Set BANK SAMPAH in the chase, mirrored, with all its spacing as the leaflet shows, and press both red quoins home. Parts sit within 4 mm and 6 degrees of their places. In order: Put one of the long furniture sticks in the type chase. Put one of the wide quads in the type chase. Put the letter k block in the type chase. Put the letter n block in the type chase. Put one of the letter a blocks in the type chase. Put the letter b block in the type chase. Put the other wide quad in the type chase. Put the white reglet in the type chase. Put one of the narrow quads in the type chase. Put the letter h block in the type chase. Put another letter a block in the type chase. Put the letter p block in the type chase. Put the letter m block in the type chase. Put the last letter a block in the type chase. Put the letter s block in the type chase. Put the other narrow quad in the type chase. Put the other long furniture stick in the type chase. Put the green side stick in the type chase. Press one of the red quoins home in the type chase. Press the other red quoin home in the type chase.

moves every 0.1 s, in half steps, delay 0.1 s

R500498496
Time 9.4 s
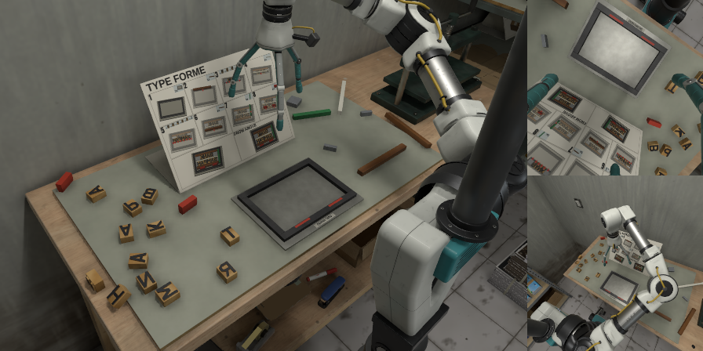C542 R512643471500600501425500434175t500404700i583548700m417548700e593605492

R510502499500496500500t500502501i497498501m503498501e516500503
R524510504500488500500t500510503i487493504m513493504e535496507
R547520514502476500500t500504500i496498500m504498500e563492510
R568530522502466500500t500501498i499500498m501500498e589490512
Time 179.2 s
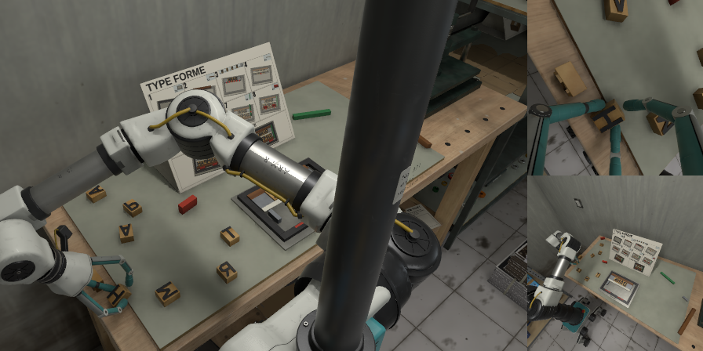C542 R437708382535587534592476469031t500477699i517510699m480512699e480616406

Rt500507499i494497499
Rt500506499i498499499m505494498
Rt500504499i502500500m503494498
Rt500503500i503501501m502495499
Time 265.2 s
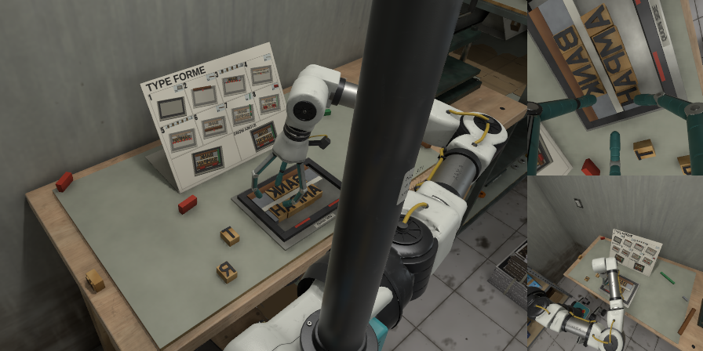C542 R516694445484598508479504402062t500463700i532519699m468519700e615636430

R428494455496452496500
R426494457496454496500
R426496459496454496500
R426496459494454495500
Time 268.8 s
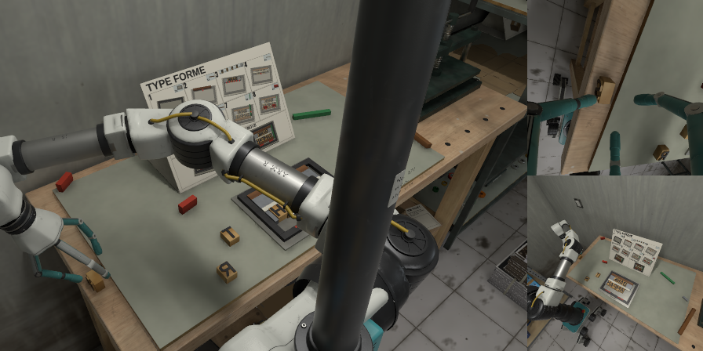C542 R423697389536591518580459543062t500463700i532519699m468519700e479622407

hold
hold
hold
hold
R502500498
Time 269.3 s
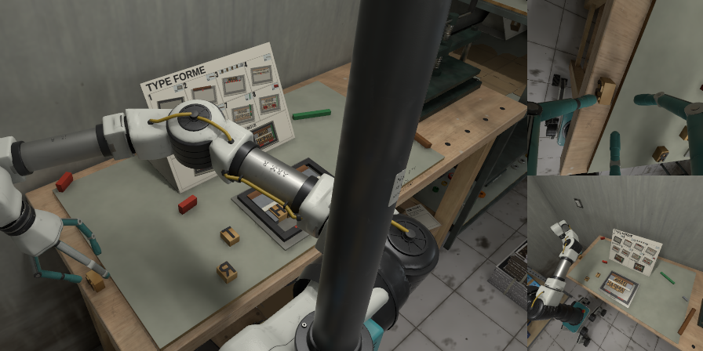C542 R423697389536591519580460544062t500463700i532519699m468519700e479621407

hold
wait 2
R483502486503486494500
R468506475505472490500
R459508466507466489500
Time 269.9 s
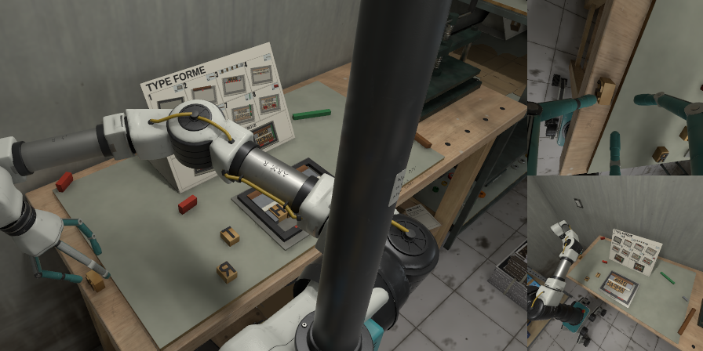C542 R422698389536591520580459545062t500463700i532519699m468519700e479621406

R461506468509468491500
R470504475509474493500
R478504482507480495500
hold
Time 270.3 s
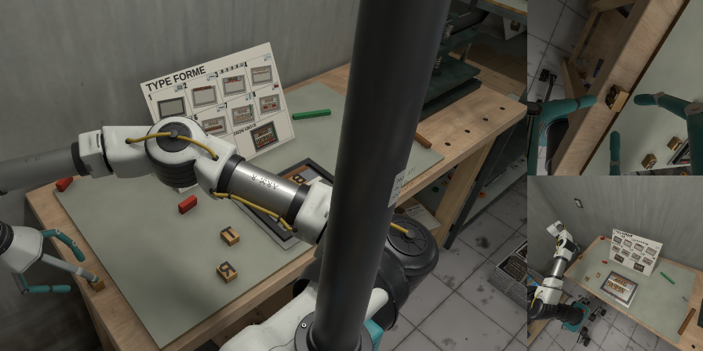C542 R416699385537588530567452557062t500463700i532519699m468519700e472623394

R495500493
hold
hold
hold
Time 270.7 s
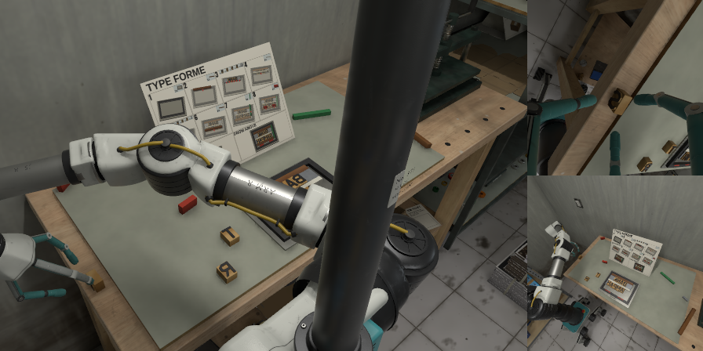C542 R414699384537587533564451559062t500463700i532519699m468519700e470623391

R504504500500498500500
R504510500
R508520503500496500500
R508528503
R510532505
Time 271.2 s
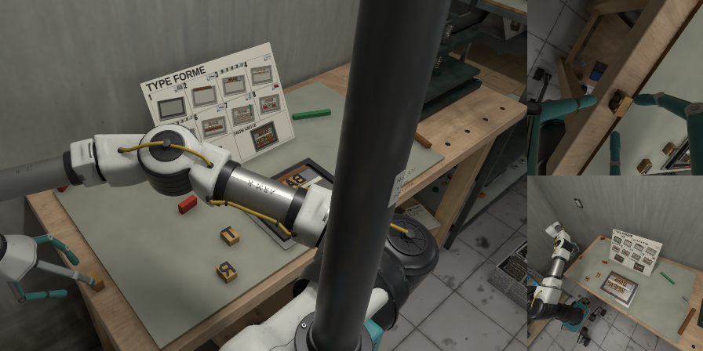C542 R414701384536587533563451560062t500463700i532519699m468519700e470624391

R509534507
R511532509
R513532509
R515528509
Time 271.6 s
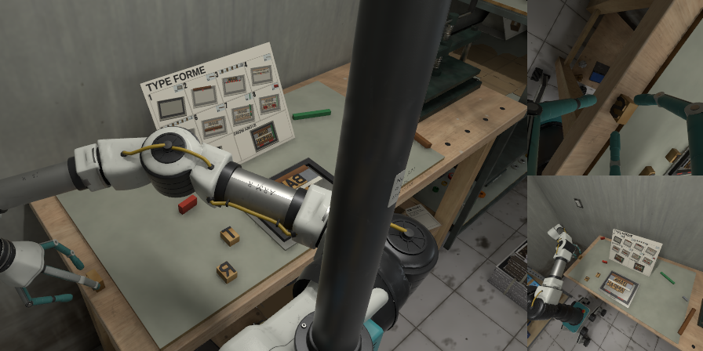C542 R416707386536587534563451560062t500463700i532519699m468519700e471627393

R513524507
R510518505
R508512503
R504506502
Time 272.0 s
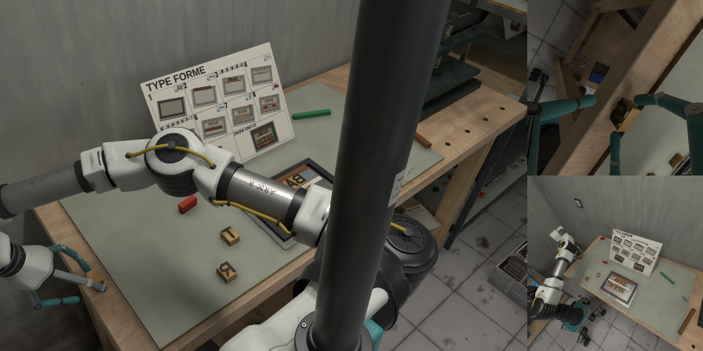C542 R418711387536587534563451560062t500463700i532519699m468519700e472629396

hold
hold
R502498498
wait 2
Rt500506500i496497501m505497500
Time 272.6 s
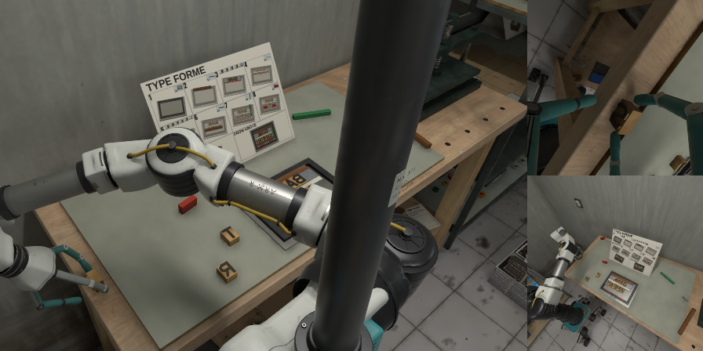C542 R418712388536587534563451560062t500463700i532519699m468519700e472629396

Rt500511500i491495501
Rt500506500i496498500m505497499
Rt500504500i495497500m506497500
Rt500504499i495497499m506497499
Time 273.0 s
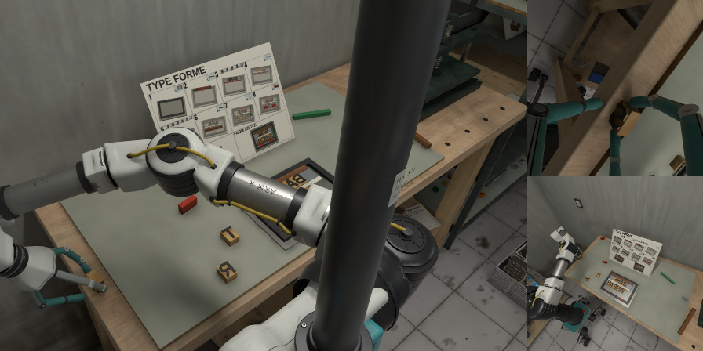C542 R418712388536587534563451560047t500472700i526515700m473515700e472629396

Rt500508498i490494498m509495498
Rt500499500i498499500m503499500
Rt500497501i498500500
Ri498501500m503500500
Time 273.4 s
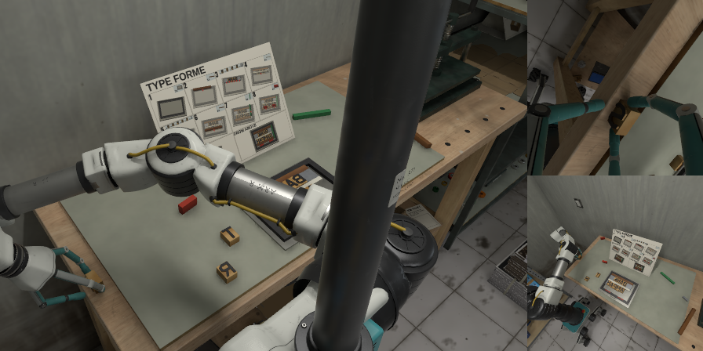C542 R418712388536587534563451560042t500475699i525513700m475513700e472629396

Ri497501499m504499499
Rm505499499
Ri496500499
Rm505499499
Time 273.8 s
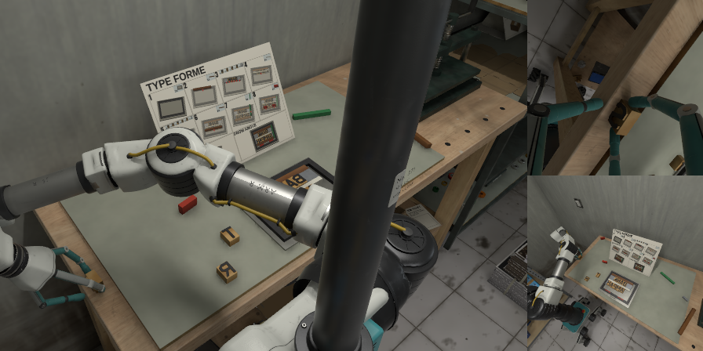C542 R418712388536587534563451560043t500473700i525514700m475514700e472629396

Ri495499499
Rm506499499
Ri494499499
hold
Ri493499499m506499498
Rm507499498
Ri493499499
Ri492499499
Rm508499499
hold
R500494498i491499498
R500490498502498500500
R500488498m509498498
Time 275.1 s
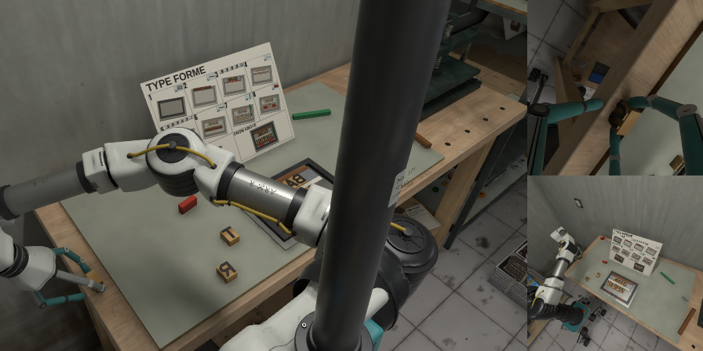C542 R418712388536587534563451560042t500473700i525514700m476513700e472629396

R502486498i491498498
R502486498500500500500
R502484498i490498498m510498498
R500478498
